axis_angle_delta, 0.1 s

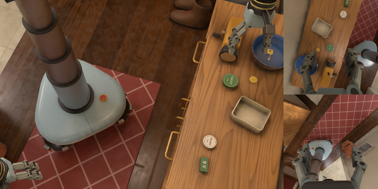R 515 -241 981, 0 0 -100, 0 -100 0, 104. L 477 511 1041, 30 -17 -94, -51 -86 0, 82. Camera 787 -3 1847, -37 19 -91, 46 89 0

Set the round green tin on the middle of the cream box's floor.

right position: 0.0 0.0 -2.2
left position: 0.0 -0.1 -2.3
